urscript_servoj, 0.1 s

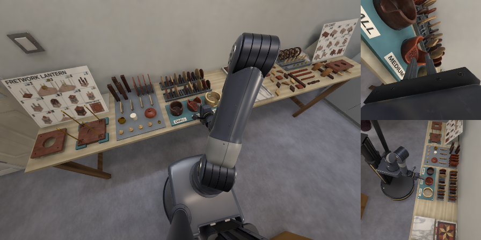R joints 25 43 134 -32 -64 -85, 457 -72 887, 91 9 -40, 40 -1 91, 24. Torso joints 474. Base. Head -12 57. Camera 9 139 1486, 53 -11 -84, -20 -98 0
servoj([0.4419, 0.7577, 2.3371, -0.5511, -1.1176, -1.4917])
rq_move(200)
set_torso([0.474])
set_base([0.000, 0.000, 0.0000])
set_head([-0.2025, 1.0007])

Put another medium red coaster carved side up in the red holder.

servoj([0.3368, 0.5880, 2.3256, -0.4833, -0.8903, -1.2871])
set_base([0.000, 0.000, 0.0001])
